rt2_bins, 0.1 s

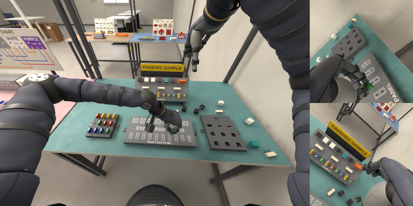R 494 -123 399, 0 0 -100, 100 0 0, 96, tips 15 -12 123, 21 106 124, 4 106 125, -13 107 122, -28 104 102. L 395 -82 93, 3 -4 -100, 8 100 -4, 0, tips 15 -40 124, 23 -56 125, 5 -55 125, -10 -43 56, -22 -42 51. Base. Head 0 45. Camera 131 0 549, 71 0 -71, 0 -100 0

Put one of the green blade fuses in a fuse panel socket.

0 128 128 128 128 128 128 0 128 128 128 128 128 128 128 128 128 128 128 128 128 128 128 126 111 126 127 128 127 254 128 128 128 128 128 128 128 128 128 128 128 128 128 128 128 128 128 128 128 128
